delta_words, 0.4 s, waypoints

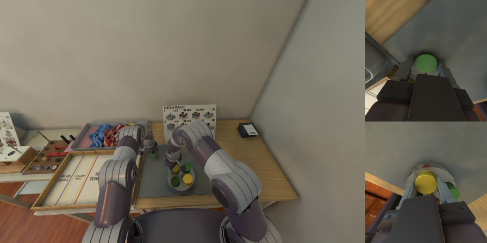R -51 759 380, 0 100 0, 67 0 74, 55. L -221 842 528, 0 100 0, 74 0 -67, 67. Base. Camera 864, 0 69 72, 100 0 0

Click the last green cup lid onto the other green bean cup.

R down 1 tipaway 0 open 15 L left 1 down 1 close 22 B500500500
